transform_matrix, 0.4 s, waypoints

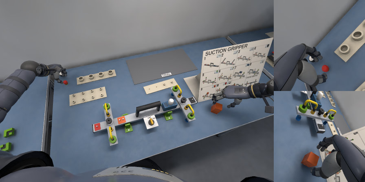R 480 -406 82, 0 0 -100, 30 96 0, 56, tips 15 11 124, 23 82 126, 7 82 125, -10 40 66, -21 39 60. L 570 511 67, -1 -1 -100, -99 -13 1, 43, tips 15 -18 124, 23 -76 125, 6 -77 125, -10 -40 66, -21 -39 60. Base. Head 6 57. Camera 120 8 690, 54 6 -84, 10 -99 0
right matrix: -0.955 0.296 0.001 0.480 0.296 0.955 0.004 -0.406 0.000 0.004 -1.000 0.082; gripper: 0.056; thumb: 0.015 0.011 0.124; index: 0.023 0.082 0.126; middle: 0.007 0.082 0.125; ring: -0.010 0.040 0.066; little: -0.021 0.039 0.060
left matrix: 0.133 -0.991 -0.006 0.570 -0.991 -0.133 -0.007 0.511 0.006 0.006 -1.000 0.067; gripper: 0.043; thumb: 0.015 -0.018 0.124; index: 0.023 -0.076 0.125; middle: 0.006 -0.077 0.125; ring: -0.010 -0.040 0.066; little: -0.021 -0.039 0.060
base: 0.000 0.000 0.000
head: 0.103 0.994

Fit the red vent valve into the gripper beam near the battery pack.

right index: 0.023 0.083 0.126; little: -0.021 0.039 0.059
left matrix: 0.131 -0.991 -0.002 0.573 -0.991 -0.131 -0.002 0.520 0.001 0.002 -1.000 0.050; middle: 0.006 -0.076 0.125; little: -0.021 -0.039 0.059
head: 0.102 0.993
